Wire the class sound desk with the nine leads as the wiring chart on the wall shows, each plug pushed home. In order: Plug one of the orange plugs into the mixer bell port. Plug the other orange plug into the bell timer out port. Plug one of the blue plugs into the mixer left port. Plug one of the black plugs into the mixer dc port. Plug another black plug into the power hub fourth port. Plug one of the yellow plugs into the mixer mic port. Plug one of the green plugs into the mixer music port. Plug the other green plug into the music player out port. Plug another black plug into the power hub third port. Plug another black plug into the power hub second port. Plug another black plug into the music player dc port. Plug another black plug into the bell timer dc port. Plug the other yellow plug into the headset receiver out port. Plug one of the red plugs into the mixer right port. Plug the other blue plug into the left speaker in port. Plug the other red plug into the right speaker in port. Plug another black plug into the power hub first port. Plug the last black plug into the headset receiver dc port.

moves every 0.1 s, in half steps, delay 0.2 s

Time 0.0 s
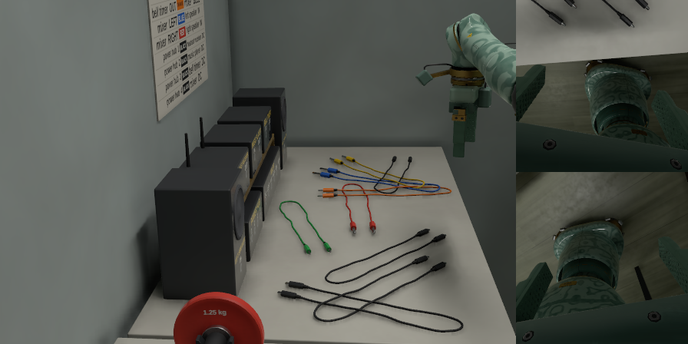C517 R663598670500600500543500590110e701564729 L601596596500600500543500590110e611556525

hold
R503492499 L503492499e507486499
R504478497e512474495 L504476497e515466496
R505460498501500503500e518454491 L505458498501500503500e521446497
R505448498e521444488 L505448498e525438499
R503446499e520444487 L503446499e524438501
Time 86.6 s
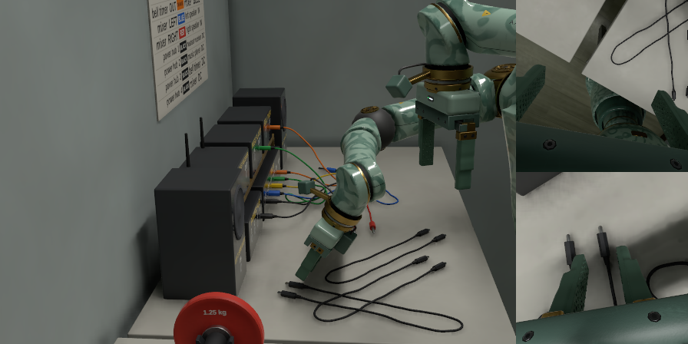C517 R517643557455587522542499591031e559589616 L567579502500600500480500598110e624533457

R492522507500502500500
R496512504
hold
R499502502
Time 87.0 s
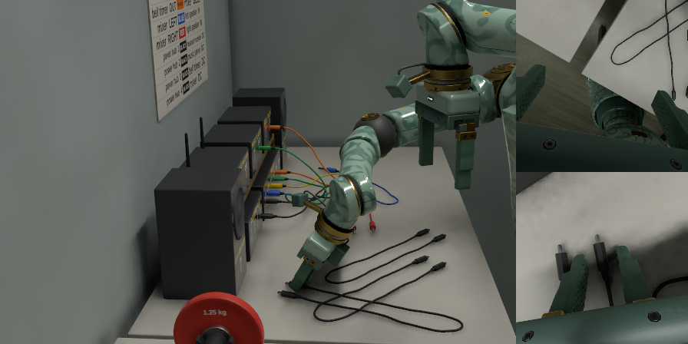C517 R514650559455587522543499590031e560593616 L567579502500600500480500598110e624533457

hold
R499502502500500500470
hold
R499502502500500500500
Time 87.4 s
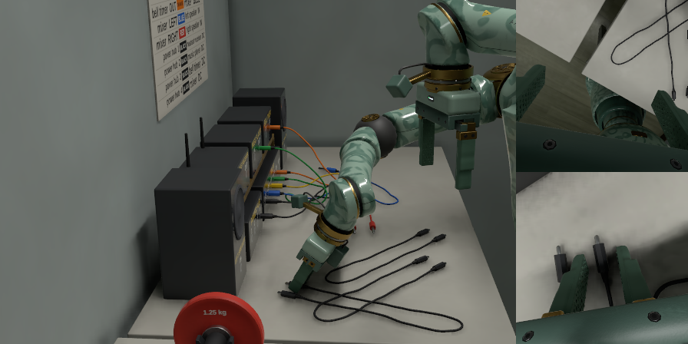C517 R514650559455587522543500590029e560593616 L567579502500600500480500598110e624533457

hold
R502490501
R504470502
R506446514500498500500
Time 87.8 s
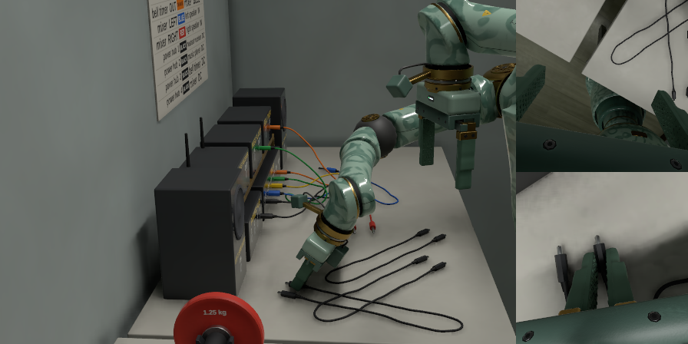C517 R514650559455587522543500590011e560593617 L567579502500600500480500598110e624533457

R509430536500494500500
R506432563500490500500
R501450588502488501500
R498464604502486501500
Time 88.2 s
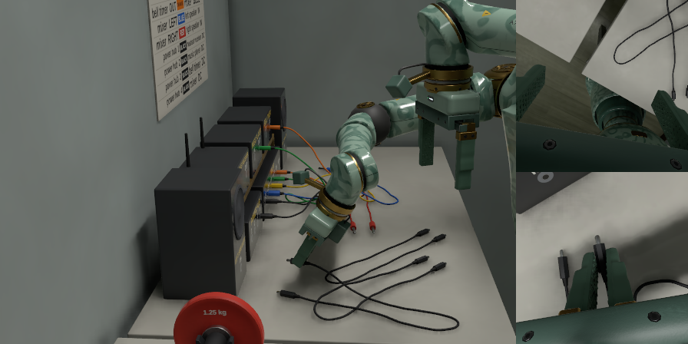C517 R515638564454586519539501592011e557588623 L567579502500600500480500598110e624533458

R498474608501486498500
R499482611501486498500
R498492613502486501500
R494500611502484501500
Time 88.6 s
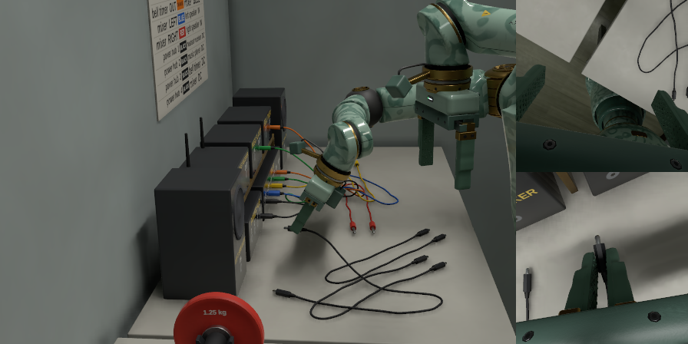C517 R515631587451586514529500596011e558584646 L567579502500600500480500598110e624533457

R491510607502484501500
R482522594500488500500
R466540573500490500500
R458546548
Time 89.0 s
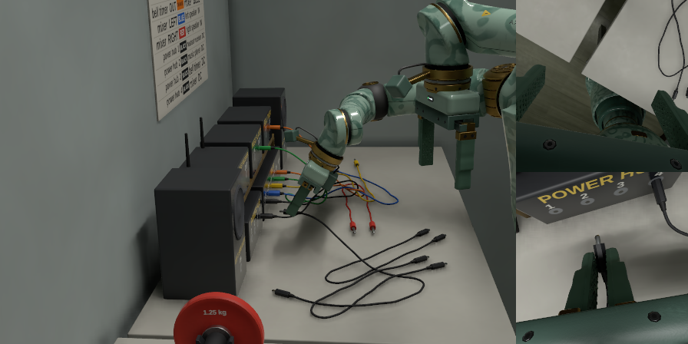C517 R513632610449586509518500598011e567586671 L567579502500600500480500598110e624533457

R462540523
R476526508
R490510502
hold
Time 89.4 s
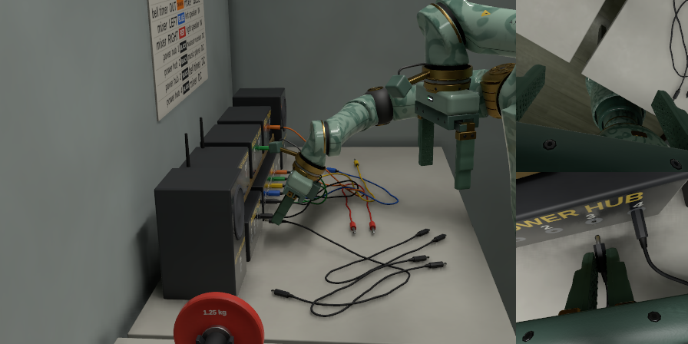C517 R505641619449586508514500599011e572590677 L567579502500600500480500598110e624533457

hold
hold
R501500498500498500500
hold
R500498500
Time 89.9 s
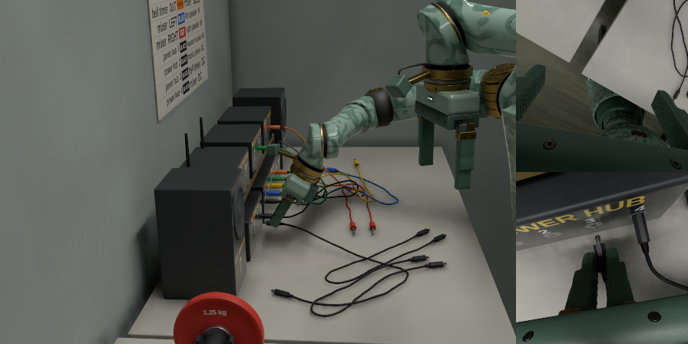C517 R504642619449586508514500599011e572591676 L567579502500600500480500598110e624533458

R497498501500500496500
R496498500499500493500
R494498499497500492500
R494498499499500493500
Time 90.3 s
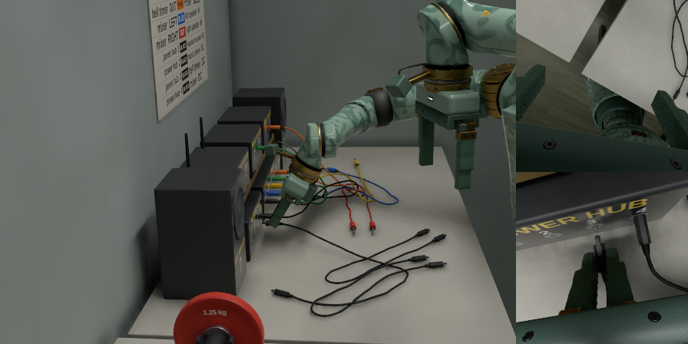C517 R504642619451587507514500599011e571591676 L567579502500600500480500598110e624533458

R493498501
R493498501
R490498502
R490498502
